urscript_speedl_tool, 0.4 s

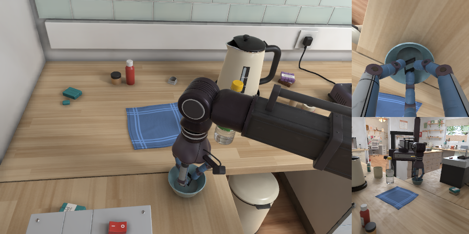R 71 575 434, 0 100 0, -99 0 -14, 17, tips 0 -19 147, 14 8 145, -14 7 145. Camera 623, 5 66 75, 100 -7 0

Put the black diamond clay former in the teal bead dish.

speedl(in_tool([-0.002, -0.002, 0.035, 0.00, 0.00, 0.00]), a=5)
rq_move(251)
set_thumb([0.000, 0.000, 0.000])
set_index([0.000, 0.000, 0.000])
set_middle([0.000, 0.000, 0.000])
